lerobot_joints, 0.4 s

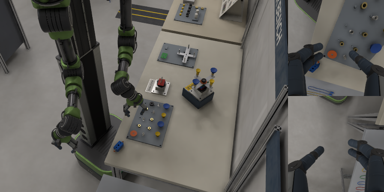R joints 46 -16 113 -39 -106 -82, 215 -453 134, 1 0 -100, 88 47 1, 52, tips 0 -35 146, 12 34 146, -12 34 147. L joints -57 1 94 -40 -97 -89, 351 -65 121, 0 -1 -100, 78 62 -1, 56, tips 0 37 145, 12 -36 146, -12 -36 146. Torso joints 841. Base. Camera 940 -794 1374, -38 52 -76, 81 59 1
{"right_j1.pos": 45.7, "right_j2.pos": -15.8, "right_j3.pos": 113.1, "right_j4.pos": -39.5, "right_j5.pos": -105.9, "right_j6.pos": -82.1, "right_grip.pos": 41, "right_thumb_x.pos": 0.0, "right_thumb_y.pos": -34.9, "right_thumb_z.pos": 145.8, "right_index_x.pos": 11.5, "right_index_y.pos": 33.8, "right_index_z.pos": 146.4, "right_middle_x.pos": -11.5, "right_middle_y.pos": 33.8, "right_middle_z.pos": 146.8, "left_j1.pos": -56.7, "left_j2.pos": 1.2, "left_j3.pos": 94.3, "left_j4.pos": -39.8, "left_j5.pos": -97.0, "left_j6.pos": -89.1, "left_grip.pos": 44, "left_thumb_x.pos": 0.0, "left_thumb_y.pos": 37.4, "left_thumb_z.pos": 145.4, "left_index_x.pos": 11.5, "left_index_y.pos": -35.8, "left_index_z.pos": 146.5, "left_middle_x.pos": -11.5, "left_middle_y.pos": -35.9, "left_middle_z.pos": 146.5, "t1.pos": 841.4, "forward.pos": 0.0, "left.pos": 0.0, "turn_left.pos": 0.0}

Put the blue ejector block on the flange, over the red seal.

{"right_j1.pos": 53.4, "right_j2.pos": -11.6, "right_j3.pos": 108.0, "right_j4.pos": -39.8, "right_j5.pos": -106.0, "right_j6.pos": -80.9, "right_grip.pos": 41, "right_thumb_x.pos": 0.0, "right_thumb_y.pos": -35.2, "right_thumb_z.pos": 145.9, "right_index_x.pos": 11.5, "right_index_y.pos": 33.6, "right_index_z.pos": 147.0, "right_middle_x.pos": -11.5, "right_middle_y.pos": 33.8, "right_middle_z.pos": 147.0, "left_j1.pos": -61.8, "left_j2.pos": 11.9, "left_j3.pos": 76.7, "left_j4.pos": -39.3, "left_j5.pos": -81.6, "left_j6.pos": -97.1, "left_grip.pos": 45, "left_thumb_x.pos": 0.0, "left_thumb_y.pos": 37.6, "left_thumb_z.pos": 146.2, "left_index_x.pos": 11.5, "left_index_y.pos": -35.5, "left_index_z.pos": 146.4, "left_middle_x.pos": -11.5, "left_middle_y.pos": -35.6, "left_middle_z.pos": 146.4, "t1.pos": 841.5, "forward.pos": 0.0, "left.pos": -0.1, "turn_left.pos": 0.0}
